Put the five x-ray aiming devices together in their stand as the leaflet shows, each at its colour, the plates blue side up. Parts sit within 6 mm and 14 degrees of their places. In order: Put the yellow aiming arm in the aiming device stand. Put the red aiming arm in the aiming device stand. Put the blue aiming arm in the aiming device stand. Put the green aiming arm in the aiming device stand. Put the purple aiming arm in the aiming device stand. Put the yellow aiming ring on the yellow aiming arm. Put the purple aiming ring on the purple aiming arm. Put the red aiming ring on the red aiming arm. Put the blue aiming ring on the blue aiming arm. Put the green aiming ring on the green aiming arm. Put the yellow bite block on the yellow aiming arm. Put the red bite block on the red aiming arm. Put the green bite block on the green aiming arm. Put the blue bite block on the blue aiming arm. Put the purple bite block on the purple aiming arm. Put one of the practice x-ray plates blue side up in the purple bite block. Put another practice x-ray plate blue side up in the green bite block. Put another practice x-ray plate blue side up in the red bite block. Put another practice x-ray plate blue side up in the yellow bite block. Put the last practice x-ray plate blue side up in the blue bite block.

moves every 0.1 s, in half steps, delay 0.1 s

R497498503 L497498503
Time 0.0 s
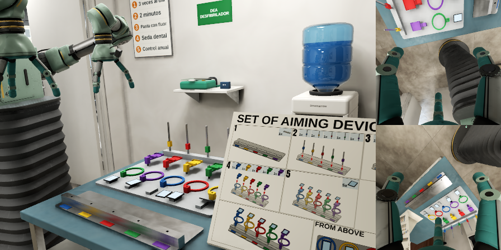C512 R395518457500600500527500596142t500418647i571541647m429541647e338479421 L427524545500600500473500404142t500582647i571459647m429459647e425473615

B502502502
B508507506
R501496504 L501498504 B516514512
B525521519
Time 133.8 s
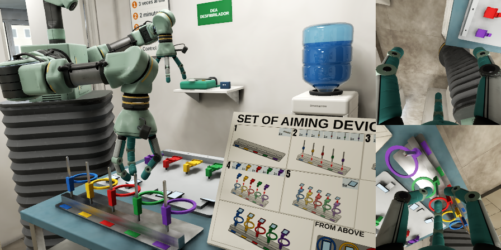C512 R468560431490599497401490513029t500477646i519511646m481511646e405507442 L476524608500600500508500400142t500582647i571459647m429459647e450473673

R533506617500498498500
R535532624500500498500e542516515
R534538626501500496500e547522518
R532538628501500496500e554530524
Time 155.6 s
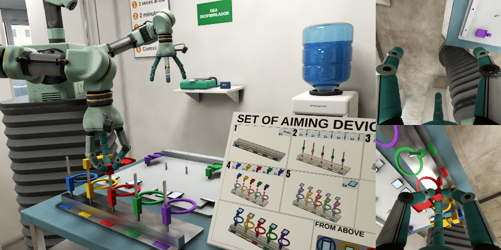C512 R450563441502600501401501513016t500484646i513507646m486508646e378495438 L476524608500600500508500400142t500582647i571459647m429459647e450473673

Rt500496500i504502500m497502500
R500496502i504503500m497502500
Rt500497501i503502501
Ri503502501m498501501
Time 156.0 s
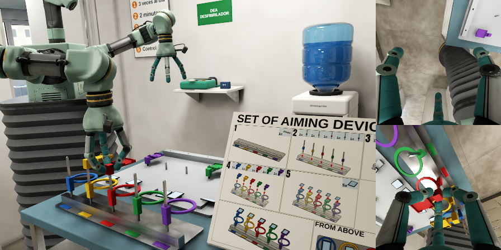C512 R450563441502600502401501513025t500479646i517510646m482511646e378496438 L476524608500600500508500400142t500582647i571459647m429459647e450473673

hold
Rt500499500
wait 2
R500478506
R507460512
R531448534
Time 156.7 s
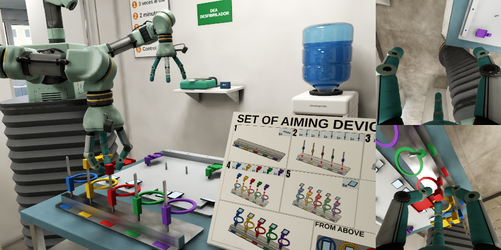C512 R450562441501600502401501513029t500477646i520511646m480511647e378496438 L476524608500600500508500400142t500582647i571459647m429459647e450473673

R555456559
R577478579498498501500
R587502588
R589522588
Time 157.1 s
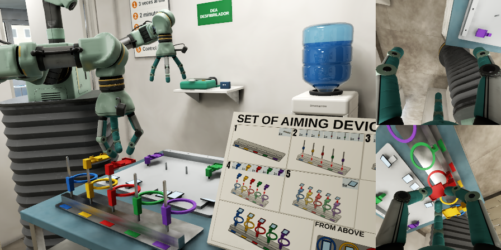C512 R458555449502600501401501513029t500477646i520511646m480511647e387499439 L475524608500600500508500400142t500582647i571459647m429459647e450473673

R587532588
R583538587498500501500
R583542587498498501500
R583544587
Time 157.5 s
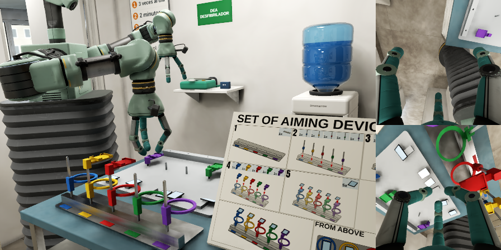C512 R474561464500600500401500512029t500477646i520511646m480511647e406509442 L476524608500600500508500400142t500582647i571459647m429459647e450473673

R584546585
R584546583498498500500
R582548582
R582546584498498500500
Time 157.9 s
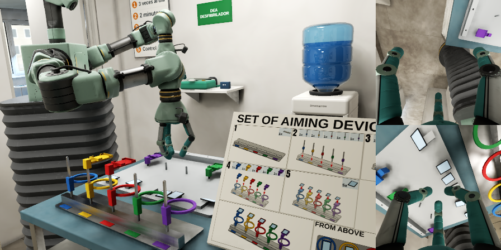C512 R491570480499600499401499511029t500477646i520511646m480511647e429519454 L476524608500600500508500400142t500582647i571459647m429459647e450473673

R580546584498500501500
R575542579
R565536568498500500500
R550528554e555506559
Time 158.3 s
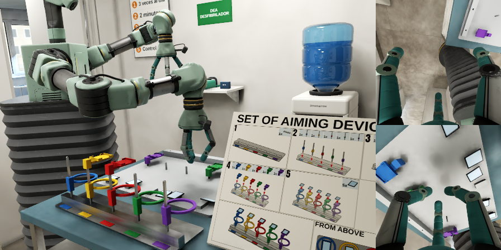C512 R505579494498600498401498511029t500477646i520511646m480511647e443524467 L476524608500600500508500400142t500582647i571459647m429459647e450473673

R536518538
R519508521
hold
hold
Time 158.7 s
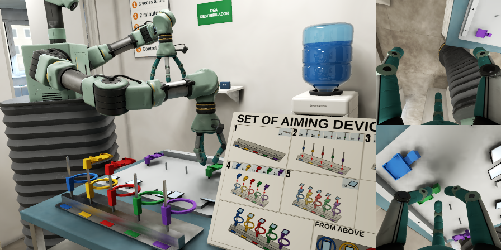C512 R512582500498600498401498510029t500477646i520511646m480511647e448524472 L476524608500600500508500400142t500582647i571459647m429459647e450473673

hold
hold
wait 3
R499514504t500501499i498499499m503498498
R499530504498498500500t500505498i493496497m507496497
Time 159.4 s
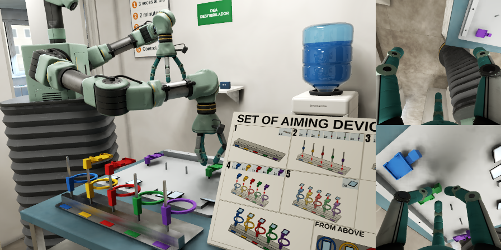C512 R512582500499600498401499510029t500477646i520511646m480511647e448524472 L476524608500600500508500400142t500582647i571459647m429459647e450473673

R499540506t500501500i498499499m502499499
R499536504t500503500i496498499m504498499
R499522504t500505498i494496497m507496497
R498510501t500498501i503502502m497501502
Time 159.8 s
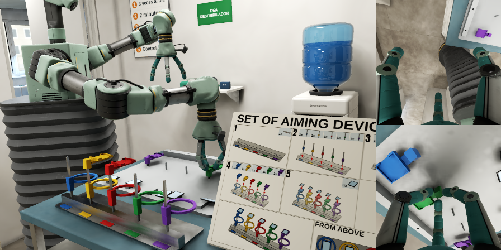C512 R512588501499600497400499510021t500480646i516509645m485509645e448527474 L476524608500600500508500400142t500582647i571459647m429459647e450473673

Rt500497502m495502503
Rt500497502i503502502m497501502
Rt500504499i496498498m505497498
Rt500508497i490494496m511494495
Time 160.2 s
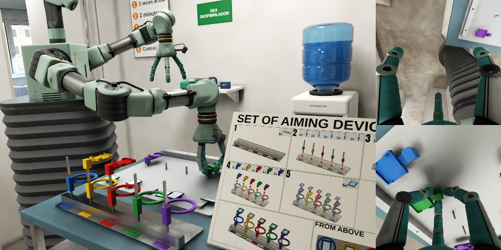C512 R512590501499600497400499510025t500479647i518510646m483510647e448528474 L476524608500600500508500400142t500582647i571459647m429459647e450473673

Rt500505500i497498501m503498500
Rt500498501i503502502m499501501
Rt500500499i499500499m503498498
Rt500504497i494497496m508495495
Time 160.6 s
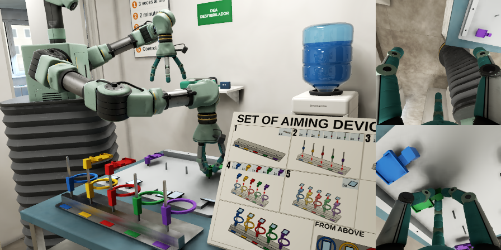C512 R512590501499600497400499510018t500483646i515508646m485508647e448528474 L476524608500600500508500400142t500582647i571459647m429459647e450473673

R498498501t500504498i495497497m507496496
Rt500502500i497498499m505498498
Rt500503500i496498499m505497498
Rt500503499i496498498
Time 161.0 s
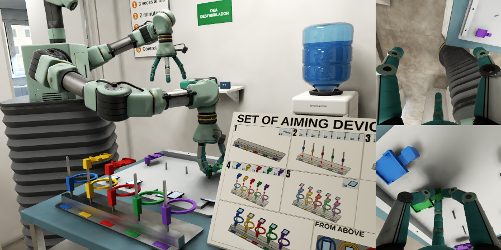C512 R512590501499600497400499510015t500484645i513508645m487508645e448528474 L476524608500600500508500400142t500582647i571459647m429459647e450473673

hold
Rm506496497
Ri496498498
R498492501t500503498
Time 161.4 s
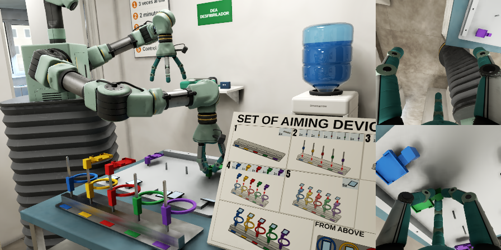C512 R512590501499600497400499510015t500484645i513508645m487508645e448528474 L476524608500600500508500400142t500582647i571459647m429459647e450473673

R498474501t500504498i495498498
R496450499m507496497
R489422487
R477406469i495497497m507496496
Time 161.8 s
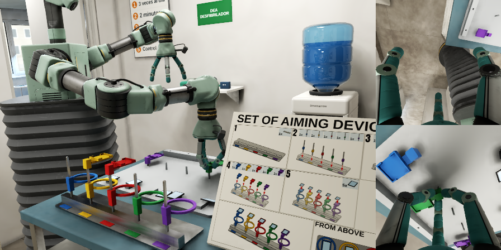C512 R512586500499600497400499510015t500484645i513508645m487508645e448527473 L476524608500600500508500400142t500582647i571459647m429459647e450473673

R457412440
R443434414i494497497
R433452397500498498500t500505498m507495496
R430460392m508495496
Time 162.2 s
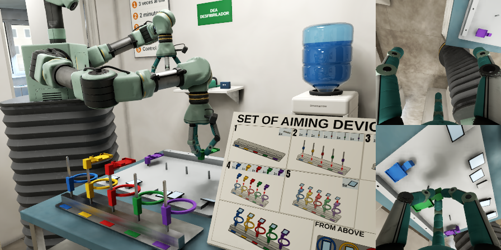C512 R505572489499600497400499510014t500484645i513507644m487507645e442518465 L476524608500600500508500400142t500582647i571459647m429459647e450473673

R430460392499498498500
R430462392
R430462392498498500500
R430462392
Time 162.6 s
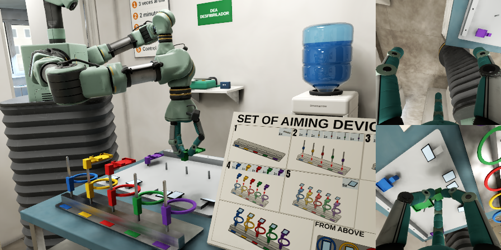C512 R493566470501600497400501508014t500484645i513507644m487507645e427513452 L476524608500600500508500400142t500582647i571459647m429459647e450473673

R430462392500498498500
R431462390500498498500
R431462390
R430460392498498500500
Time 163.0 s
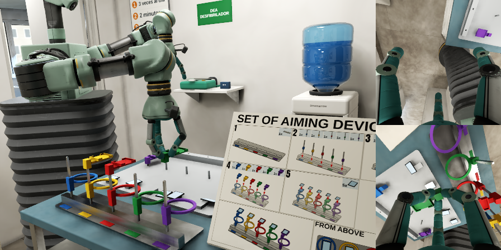C512 R482560450502600497400502507014t500484645i513507644m487507645e412508444 L476524608500600500508500400142t500582647i571459647m429459647e450473673

R436464402498498500500
R442468411
R455474433
R465480450499500498500
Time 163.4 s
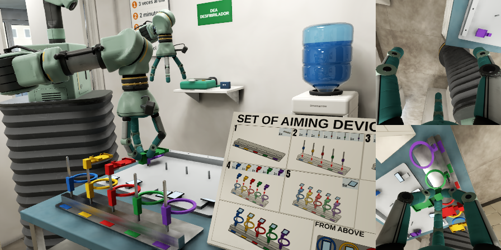C512 R470554432502600497400502506014t500484645i513507644m487507645e399503440 L476524608500600500508500400142t500582647i571459647m429459647e450473673

R480486474
R490492489
hold
hold
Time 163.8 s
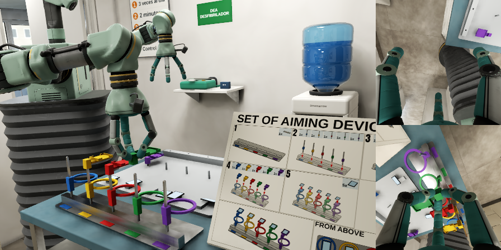C512 R468553428503600496400503506014t500484645i513507644m487507645e396503440 L476524608500600500508500400142t500582647i571459647m429459647e450473673

Rt500506497
hold
hold
hold
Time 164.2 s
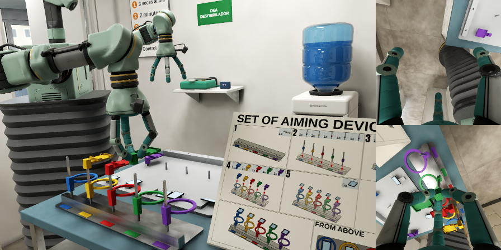C512 R468553428503600496400503506014t500484645i513507645m487507645e396503440 L476524608500600500508500400142t500582647i571459647m429459647e450473673

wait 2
R498512501504496499500
R497524503506494500500
R496530501
R498522501
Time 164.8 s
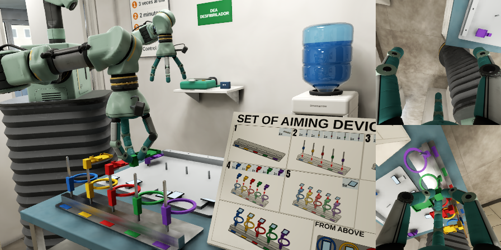C512 R468555428503600498400503504014t500484645i513507645m487507645e396503440 L476524608500600500508500400142t500582647i571459647m429459647e450473673

R498518501
R497514503
R497510503
hold
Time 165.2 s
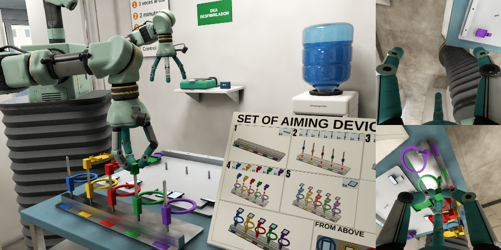C512 R468559428503600499400503504014t500484645i513507645m487507645e396503440 L476524608500600500508500400142t500582647i571459647m429459647e450473673

hold
hold
R498502501
R498508501
R498512501
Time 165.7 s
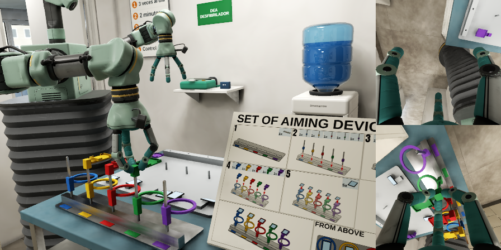C512 R468560428503600499400503504014t500484645i513507645m487507645e396503440 L476524608500600500508500400142t500582647i571459647m429459647e450473673

R498512501
R498508501
R498504501500502500500t500504498i496498498m506496497
Rt500501499i499499499m502499499
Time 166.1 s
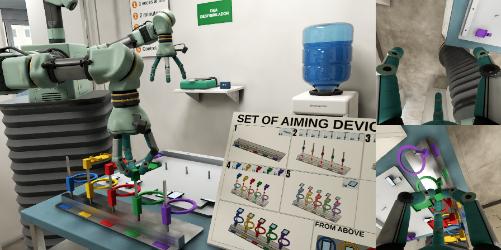C512 R468563428503600499400503504014t500484645i513507645m487507645e396504440 L476524608500600500508500400142t500582647i571459647m429459647e450473673

Rt500499500i501500500m499500500
Rt500498500i502501500m498501500
Rt500497500i502502500m497502500
Rm498501500
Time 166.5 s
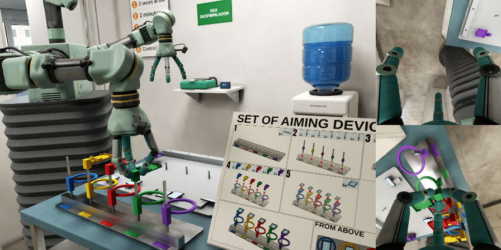C512 R468563428503600499400503505017t500483645i514508645m486508645e396504440 L476524608500600500508500400142t500582647i571459647m429459647e450473673

R497496503i502501500m497502500
Rt500498501i503501501m497502501
Rt500498501i503502502m497502501
Rt500497501i503502502
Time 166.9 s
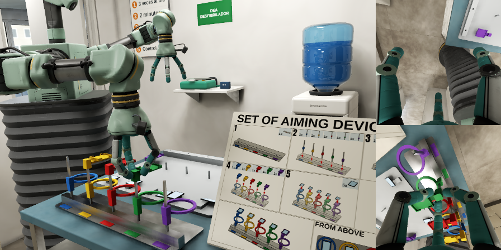C512 R468563428503600499400503504023t500480645i517509645m482510646e396504440 L476524608500600500508500400142t500582647i571459647m429459647e450473673

Rt500498501
hold
hold
R500478506
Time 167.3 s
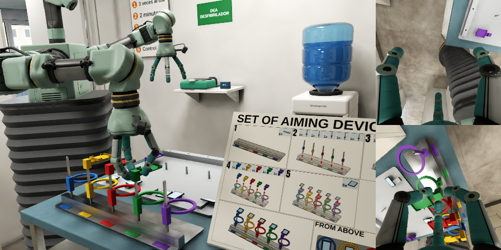C512 R468563428503600499400503504028t500478646i519511647m481511646e396504440 L476524608500600500508500400142t500582647i571459647m429459647e450473673

R509458515
R536452538
R563460563
R584476583500502500500
